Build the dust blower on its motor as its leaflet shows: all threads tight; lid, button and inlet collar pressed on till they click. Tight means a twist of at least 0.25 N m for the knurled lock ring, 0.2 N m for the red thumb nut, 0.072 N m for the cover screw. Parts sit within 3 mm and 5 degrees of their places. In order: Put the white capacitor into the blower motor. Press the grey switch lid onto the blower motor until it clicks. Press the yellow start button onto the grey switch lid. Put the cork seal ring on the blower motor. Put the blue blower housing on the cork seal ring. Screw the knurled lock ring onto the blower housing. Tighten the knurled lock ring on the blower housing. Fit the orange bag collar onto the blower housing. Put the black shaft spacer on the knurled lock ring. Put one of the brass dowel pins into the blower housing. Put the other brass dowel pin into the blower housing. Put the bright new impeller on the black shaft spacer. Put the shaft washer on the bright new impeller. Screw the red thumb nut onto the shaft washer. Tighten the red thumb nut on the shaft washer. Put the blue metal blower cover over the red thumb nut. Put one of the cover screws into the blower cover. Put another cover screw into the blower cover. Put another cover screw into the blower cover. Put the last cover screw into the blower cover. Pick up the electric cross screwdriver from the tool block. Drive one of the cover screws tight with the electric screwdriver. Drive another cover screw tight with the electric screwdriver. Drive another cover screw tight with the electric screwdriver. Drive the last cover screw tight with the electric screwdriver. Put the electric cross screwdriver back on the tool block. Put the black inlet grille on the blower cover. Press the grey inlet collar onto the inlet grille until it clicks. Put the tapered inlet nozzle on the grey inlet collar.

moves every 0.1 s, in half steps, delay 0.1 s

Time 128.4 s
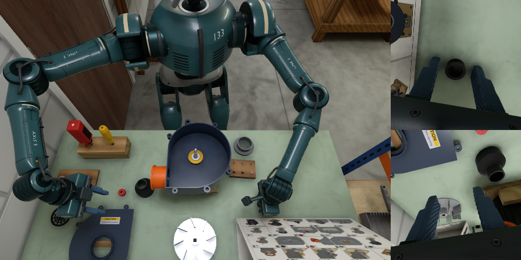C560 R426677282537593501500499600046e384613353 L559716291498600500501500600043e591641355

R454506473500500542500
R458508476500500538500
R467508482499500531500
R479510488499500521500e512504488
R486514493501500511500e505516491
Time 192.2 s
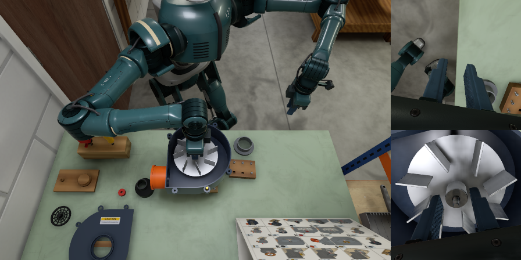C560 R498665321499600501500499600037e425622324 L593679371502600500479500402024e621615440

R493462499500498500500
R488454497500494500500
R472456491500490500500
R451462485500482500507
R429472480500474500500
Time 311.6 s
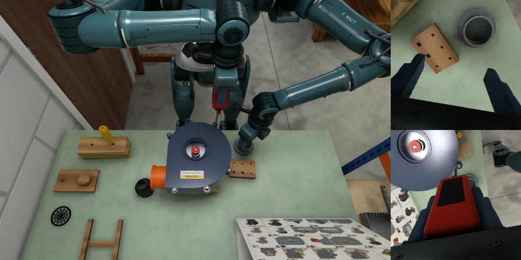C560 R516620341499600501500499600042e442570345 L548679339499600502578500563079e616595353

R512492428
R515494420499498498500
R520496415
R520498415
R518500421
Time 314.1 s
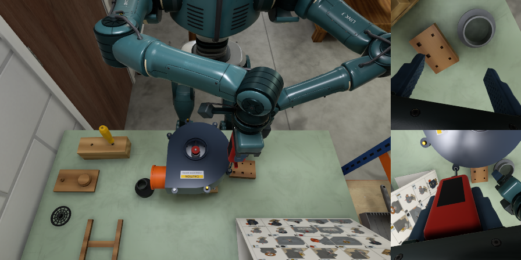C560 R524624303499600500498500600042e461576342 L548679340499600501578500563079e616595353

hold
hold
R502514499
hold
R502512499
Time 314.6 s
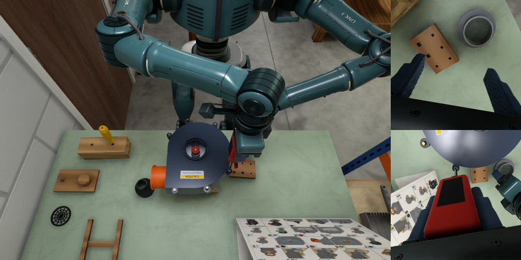C560 R524624303498600501499499600042e462576342 L548679340499600501578500563079e616595353

hold
R502512499
hold
R502514499
hold
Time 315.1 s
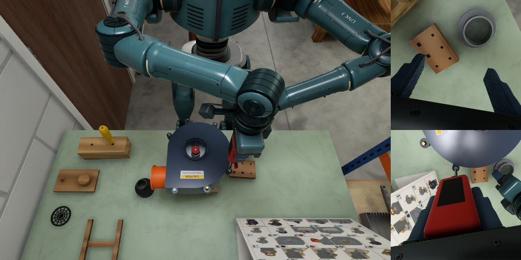C560 R524624303498600501499499600042e462576342 L548679340499600501578500563079e616595353

hold
hold
hold
hold
hold
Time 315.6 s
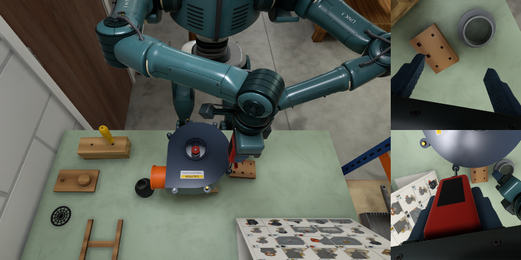C560 R524624303498600501499499600042e462576342 L548679340499600501578500563079e616595353

hold
R502514499501502497500
hold
hold
hold
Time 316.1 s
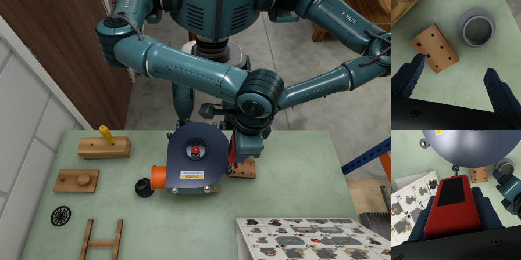C560 R524624303498600501500499600042e462576342 L548679340499600501578500563079e616595353

hold
hold
hold
hold
R502514499
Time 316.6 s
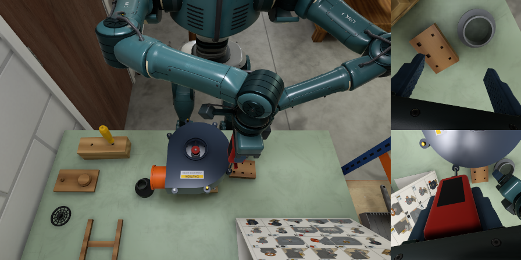C560 R524625303498600501500499600042e462576342 L548679340499600501578500563079e616595353

hold
hold
hold
hold
R502500499500500500500
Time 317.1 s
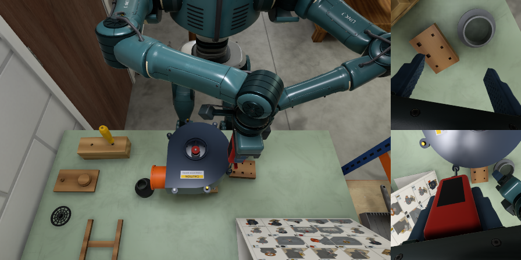C560 R524625303498600501499499600042e462576342 L548679340499600501578500563079e616595353

hold
R499502498
hold
hold
hold
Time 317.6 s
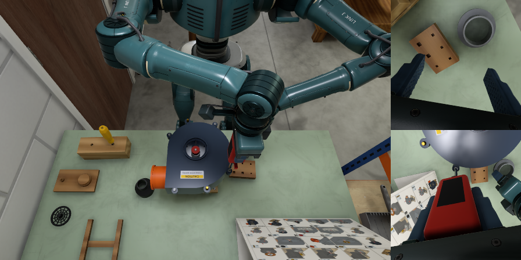C560 R524625303498600501499499600042e462576342 L548679340499600502578500563079e616595353

hold
hold
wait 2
R500496500
R502494499
R502488499
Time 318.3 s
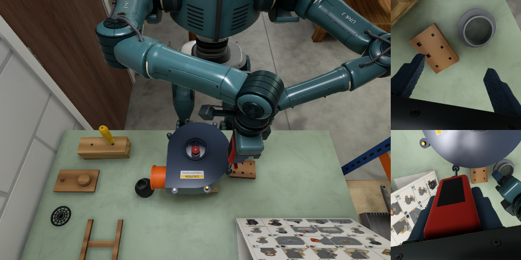C560 R524625303498600501499499600042e462576342 L548679339499600502578500563079e616595353

R500482500
R495474498
R487468495
R472482491
R459488484
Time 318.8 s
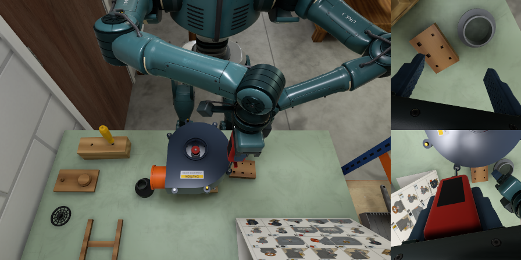C560 R523621302498600501499499600042e461574342 L548679340499600501578500563079e616595353

R441492479
R427492477
R417494473
R414498472
R416500471
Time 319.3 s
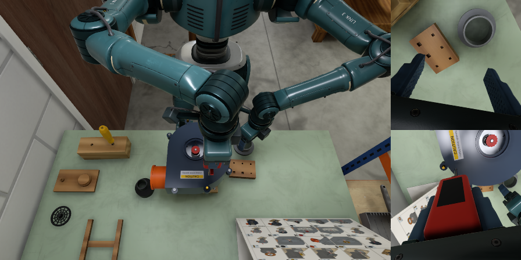C560 R506618296499600501499499600042e449574343 L548679339499600502578500563079e616595353

R416500471499500498500
R431504475
R451508481
R472508487
R486508493
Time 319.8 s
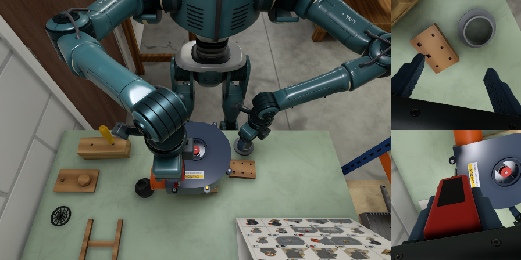C560 R485620289500600501499499600042e437576345 L548679339499600502578500563079e616595353

R495506498
R498504501
hold
hold
hold
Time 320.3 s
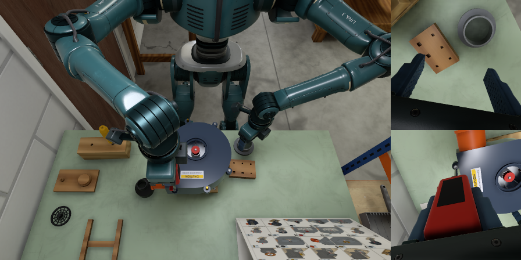C560 R484622288499600501499499600042e436577345 L548679339499600502578500563079e616595353

R500502500
R500510500
R500516500
R500518500
R500520500
hold
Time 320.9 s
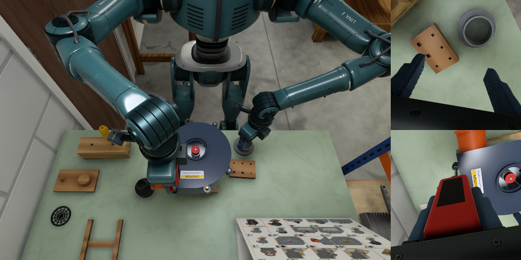C560 R483623288499600500499500600042e436578345 L548679340499600501578500563079e616595353

R499516498
hold
hold
R504514500
hold
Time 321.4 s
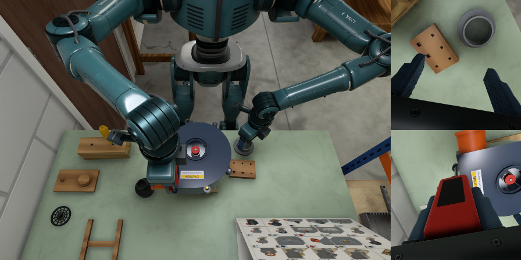C560 R483624288499600500499500600042e436578345 L548679340499600501578500563079e616595353

R502512499
hold
hold
R502514499
hold
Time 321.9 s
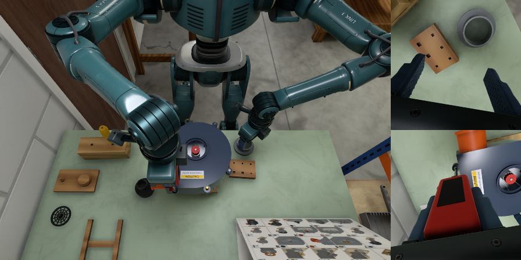C560 R483624288499600500499500600042e436578345 L548679340499600501578500563079e616595353

hold
hold
hold
hold
R502514499
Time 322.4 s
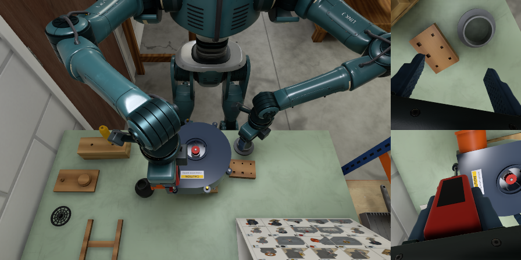C560 R483624288499600500499500600042e436578345 L548679340499600501578500563079e616595353

hold
hold
R503514496502502499500
hold
R502514499
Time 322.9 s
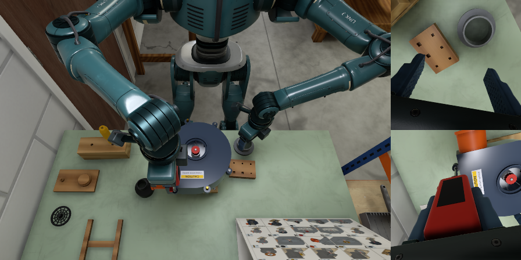C560 R483624288499600501500499600042e436578345 L548679340499600501578500563079e616595353

hold
hold
hold
hold
hold
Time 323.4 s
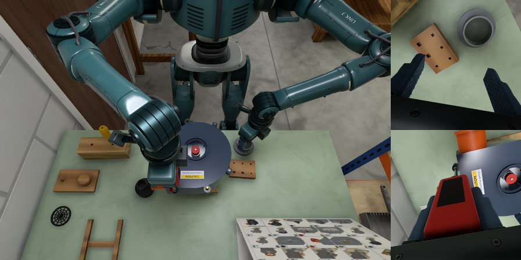C560 R483624288498600501500499600042e436578345 L548679340499600501578500563079e616595353

R502514499
hold
hold
hold
R502514499
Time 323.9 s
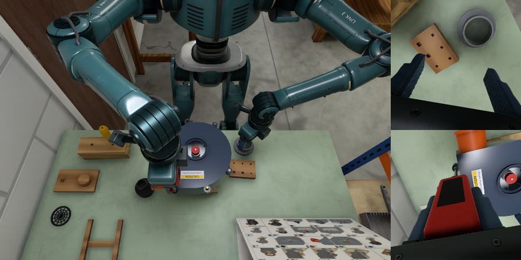C560 R483625288498600501500499600042e436578345 L548679340499600501578500563079e616595353

hold
hold
hold
R499512498501502497500
R499514498
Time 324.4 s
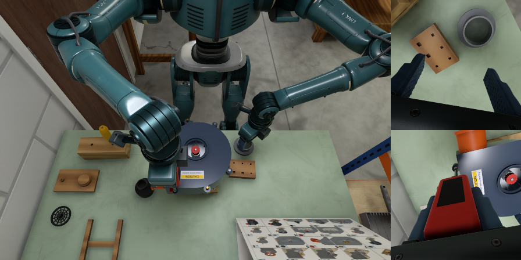C560 R483625288498600501499499600042e436578345 L548679340499600501578500563079e616595353

R499500498500500500500
hold
hold
hold
hold
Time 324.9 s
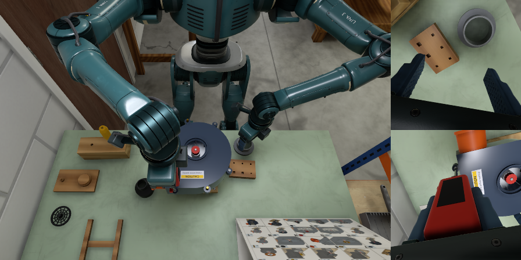C560 R483625288499600501500499600042e436578345 L548679339499600502578500563079e616595353

hold
hold
hold
hold
hold
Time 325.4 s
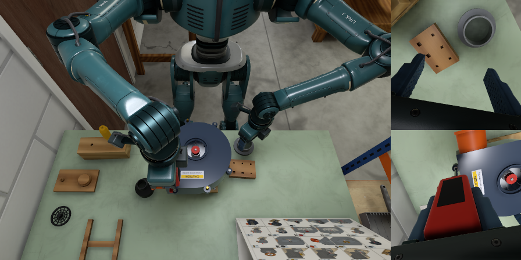C560 R483625288499600501500499600042e436578345 L548679339499600502578500563079e616595353

hold
R500496500
R500492500
R500488500
R498480501
R493472503
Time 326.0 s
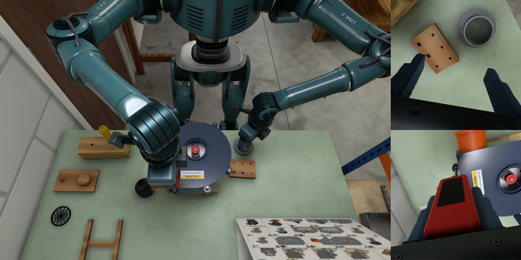C560 R483625288499600502499498600042e436578345 L548679339499600502578500563079e616595353

R486470509
R472484520
R455492530
R439500540
R429506547
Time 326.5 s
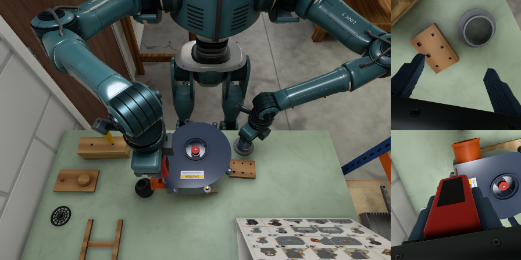C560 R475620293499600501500499600042e429576348 L548679339499600502578500563079e616595353

R423514552
R419524554
R419530549
R421534544503498501500
R421536544
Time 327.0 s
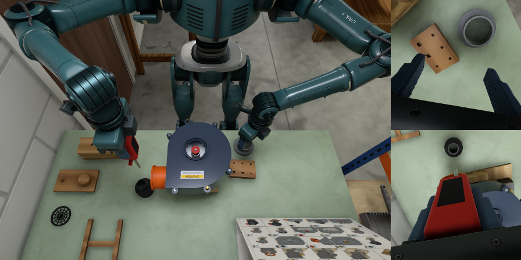C560 R454626307499600500499500600042e407580361 L548679339499600502578500563079e616595353

R420536546
R420536551500500500500
R423538552
R424536549
R425534547
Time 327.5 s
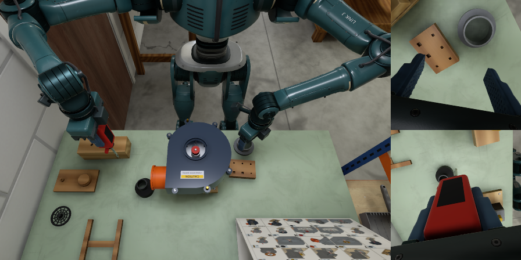C560 R432637320499600501499499600042e391586380 L548679339499600502578500563079e616595353

R422534546
R418534545500498500500
R420534546
R426534546
R434534547
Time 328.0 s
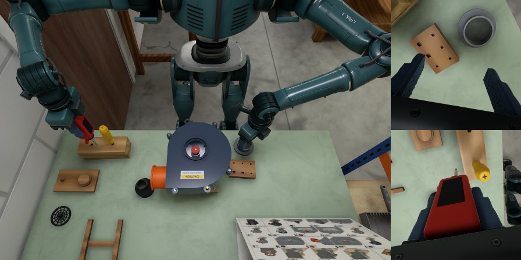C560 R410647333499600501498499600042e383590401 L548679339499600502578500563079e616595353

R435536546
R444540540
R453540531
R467534520
R481526511
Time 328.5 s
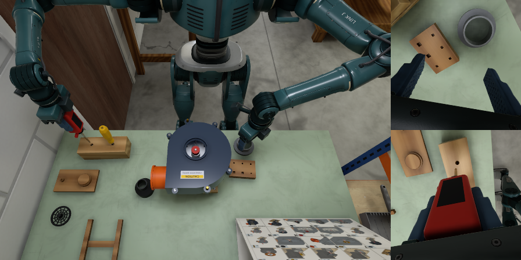C560 R394658344499600501498499600042e381591416 L548679339499600502578500563079e616595353

R491516504
R496510502
hold
hold
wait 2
R502498499
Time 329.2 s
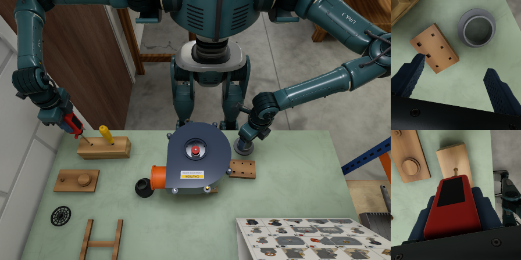C560 R392662345499600501498499600042e381591417 L548679339499600502578500563079e616595353

R504498498
R505500497
R508504498
R508506498
R508506498
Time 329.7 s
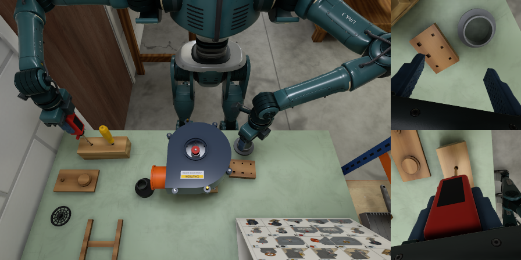C560 R394663344499600501498499600042e381591417 L548679339499600502578500563079e616595353

R506506499
R502508499
R500510500
R500498500
hold
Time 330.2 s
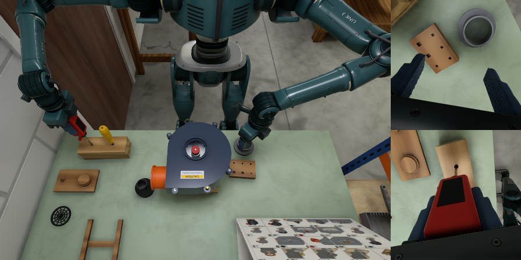C560 R395664344499600501498499600042e381592415 L548679340499600501578500563079e616595353

hold
hold
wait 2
R500494500
R501492502
R503490501
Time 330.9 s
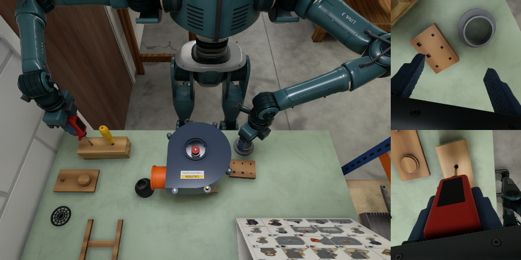C560 R395664344499600501498499600042e381592416 L548679339499600502578500563079e616595353

R502488499
hold
R500496500
hold
hold
hold
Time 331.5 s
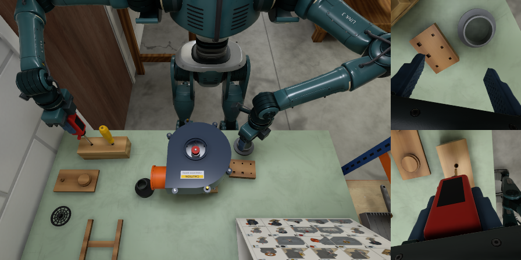C560 R395662344499600501498499600042e381591416 L548679339499600502578500563079e616595353

R498500501
R496502502
R495506503
R496508502
R500508500
R502508499
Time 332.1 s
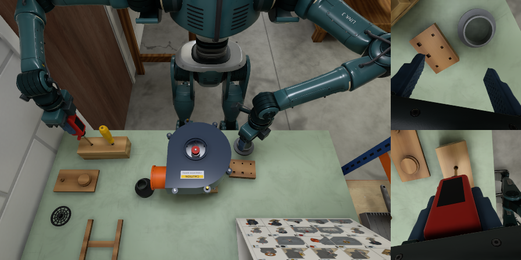C560 R394664344499600501498499600042e381592416 L548679339499600502578500563079e616595353

R500508500
R500508500
R502508499
R503510501
R501510502499500498500
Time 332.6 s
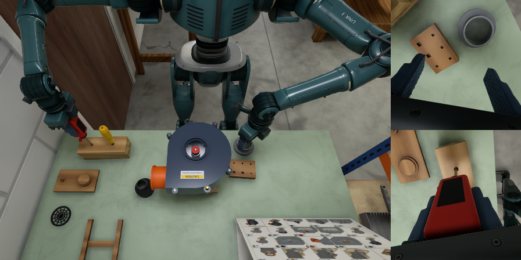C560 R394667344498600501498499600042e381592415 L548679339499600502578500563079e616595353

R501510502
R500508500
R500508500
R501508502
R501508502
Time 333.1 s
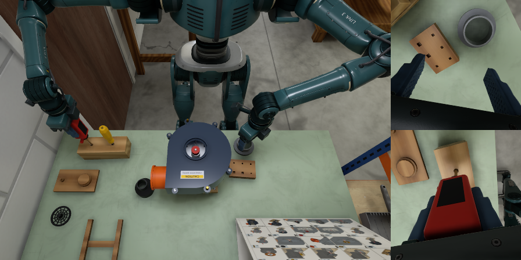C560 R394670344499600501498499600042e381592415 L548679339499600502578500563079e616595353

R501508502
R502508499
R502510499
R502510499
R502510499
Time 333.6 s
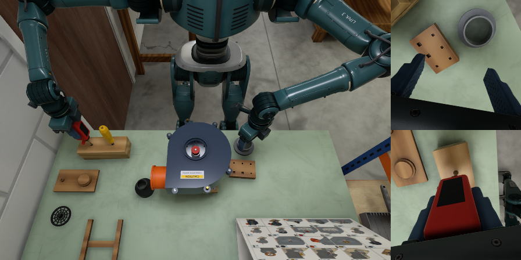C560 R394673344498600501498499600042e381592414 L548679339499600502578500563079e616595353

R500510500
R501508502
R501508502
R503508501
R503508501
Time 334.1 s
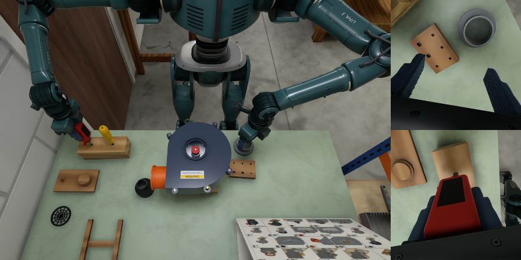C560 R394677344498600501498499600042e381593413 L548679339499600502578500563079e616595353

R503508501
R503510501
R502510499501500497500
R502508499
R502510499
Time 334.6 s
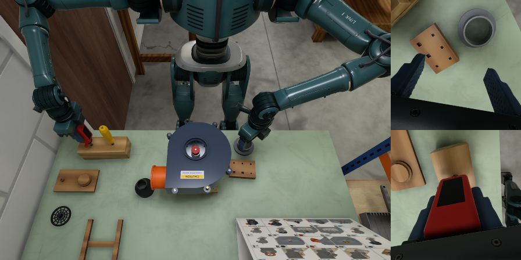C560 R394680344499600501498499600042e381593412 L548679339499600502578500563079e616595353

R502510499
R500498500
hold
hold
hold
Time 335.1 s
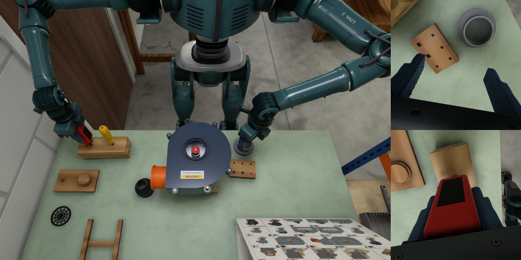C560 R393680344499600501498499600042e381594411 L548679339499600502578500563079e616595353

hold
hold
R503500501500500500514
hold
hold
hold
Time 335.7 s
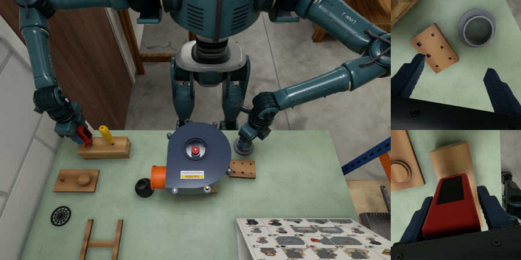C560 R394680344499600501498499600056e381594411 L548679339499600502578500563079e616595353

hold
R500494500
R500488500
R499474498
R500462500
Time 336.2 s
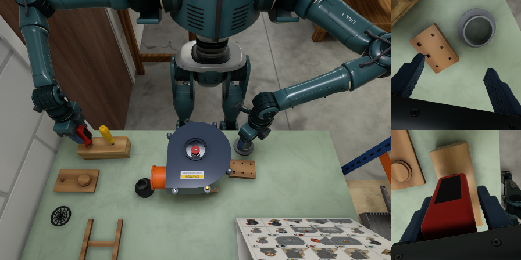C560 R394678344499600501498499600056e381593412 L548679339499600502578500563079e616595353

R499450503
R499440503
R502440499
R503440496
R497442495
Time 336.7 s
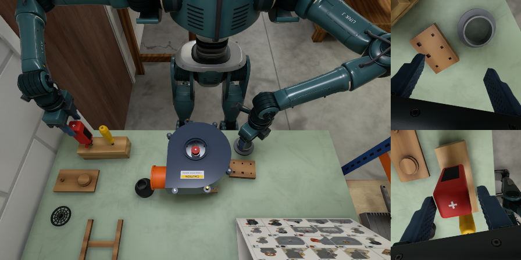C560 R394663344499600501498499600056e381591416 L548679339499600502578500563079e616595353

R487446495
R473466489
R462492480500500500473
R454524473
R450552473
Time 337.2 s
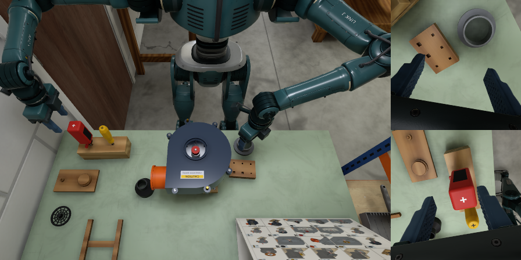C560 R387655341499600501498499600051e381591416 L548679339499600502578500563079e616595353

R458576480500500500500
R469594486
R477596489
R481588489
R487568491
